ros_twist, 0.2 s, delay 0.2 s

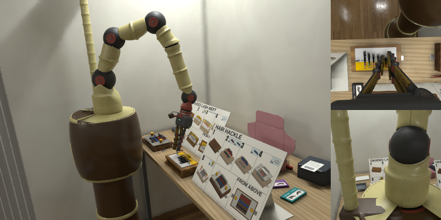R 376 -167 104, -31 -6 -95, -22 97 1, 9. Base. Camera 92 -1473 662, 17 95 -25, 98 -20 -9

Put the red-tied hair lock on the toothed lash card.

twist: {linear: {x: -0.002, y: 0.000, z: -0.019}, angular: {x: 0.00, y: 0.00, z: 0.00}}
gripper: {position: 0.000}
cmd_vel: {linear: {x: 0.000, y: 0.000}, angular: {z: 0.00}}
